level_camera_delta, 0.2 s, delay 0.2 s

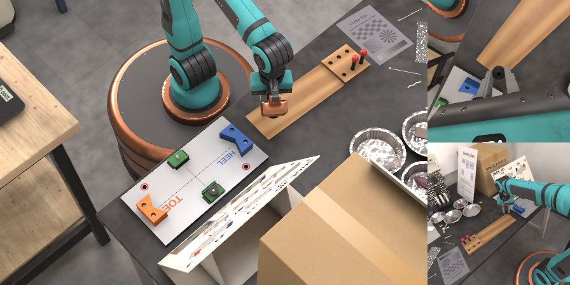R 104 1430 974, 0 100 1, 100 -1 5, 25. Camera 1528, -3 86 51, 100 4 0

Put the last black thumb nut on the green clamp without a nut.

R405491452500461501475
